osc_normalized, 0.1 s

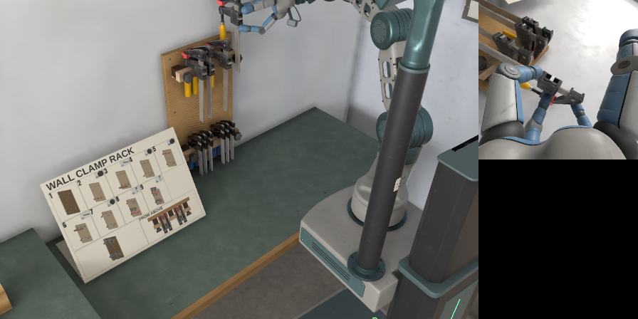R 615 68 587, 47 86 -23, 38 4 92, 83, tips 0 -51 157, 123 0 139, 0 50 157, -34 0 164. Base. Camera -533 855 1119, 65 -45 -61, -57 -82 0

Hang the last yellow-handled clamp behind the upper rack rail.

[0.008, 0.009, -0.005, 0.005, -0.002, 0.018, 0.15, 0.000, 0.000, 0.000, 0.000, 0.000, 0.000, 0.000, 0.000, 0.000, 0.000, 0.000, 0.000, 0.000, 0.000, 0.000]
